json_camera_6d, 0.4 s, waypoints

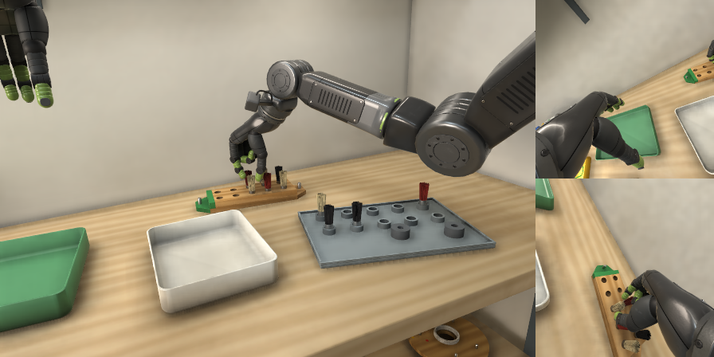R -38 -9 800, 7 94 33, -83 -13 54, 15, tips 15 26 125, 15 68 125, 6 44 74, -10 40 66, -21 39 60. L -276 -103 451, 7 94 33, 56 24 -79, 96, tips 15 12 123, 21 -106 124, 4 -106 125, -13 -107 122, -28 -104 102. Camera 322, -7 -94 -33
{"right": {"position": [-0.038, -0.009, 0.800], "rotation": [-0.552, 0.314, -0.773, -0.831, -0.126, 0.542], "gripper": 0.015, "thumb": [0.015, 0.026, 0.125], "index": [0.015, 0.068, 0.125], "middle": [0.006, 0.044, 0.074], "ring": [-0.010, 0.040, 0.066], "little": [-0.021, 0.039, 0.060]}, "left": {"position": [-0.276, -0.103, 0.451], "rotation": [0.823, -0.242, 0.514, 0.564, 0.240, -0.790], "gripper": 0.096, "thumb": [0.015, 0.012, 0.123], "index": [0.021, -0.106, 0.124], "middle": [0.004, -0.106, 0.125], "ring": [-0.013, -0.107, 0.122], "little": [-0.028, -0.104, 0.102]}}

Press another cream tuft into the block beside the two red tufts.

{"right": {"position": [-0.038, 0.000, 0.803], "rotation": [-0.551, 0.315, -0.773, -0.831, -0.127, 0.541], "gripper": 0.015, "thumb": [0.015, 0.026, 0.125], "index": [0.015, 0.067, 0.126], "middle": [0.006, 0.044, 0.074], "ring": [-0.010, 0.040, 0.066], "little": [-0.021, 0.039, 0.059]}, "left": {"position": [-0.276, -0.103, 0.451], "rotation": [0.824, -0.240, 0.513, 0.563, 0.241, -0.791], "gripper": 0.096, "thumb": [0.015, 0.012, 0.123], "index": [0.021, -0.106, 0.124], "middle": [0.004, -0.106, 0.125], "ring": [-0.013, -0.107, 0.122], "little": [-0.028, -0.104, 0.102]}}
